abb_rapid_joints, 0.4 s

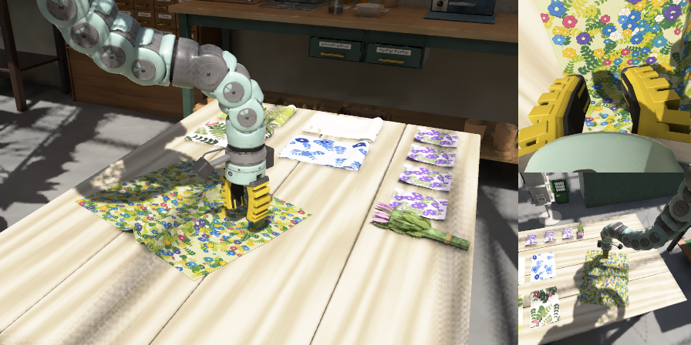R joints 24 3 -8 17 -15 -26 -40, 525 -51 52, 0 1 -100, -38 93 1, 32. Torso joints 809. Camera 233 -797 513, 35 83 -44, 92 -39 2
MoveAbsJ [23.9,3.2,-7.9,17.3,-15.3,-26.5,-40.5], vmax, fine, tool0;
g_MoveTo 31.9;
Set_torso [808.9];

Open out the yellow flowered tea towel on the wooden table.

MoveAbsJ [25.3,3.1,-8.8,17.4,-17.3,-26.6,-41.4], vmax, fine, tool0;
g_MoveTo 30.4;
Set_torso [795.8];
